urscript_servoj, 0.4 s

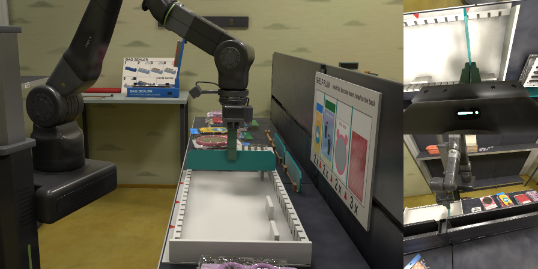R joints 85 40 79 0 61 -17, 41 -536 75, 0 0 -100, 93 37 0, 3. Torso joints 479. Base. Camera -909 -870 342, 90 39 -22, 40 -92 0
servoj([1.4821, 0.6997, 1.3720, -0.0019, 1.0710, -0.2923])
rq_move(248)
set_torso([0.479])
set_base([0.000, 0.000, 0.0000])

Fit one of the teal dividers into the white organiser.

servoj([1.4814, 0.7075, 1.3735, -0.0022, 1.0605, -0.2915])
rq_move(246)
set_base([0.000, 0.000, 0.0001])
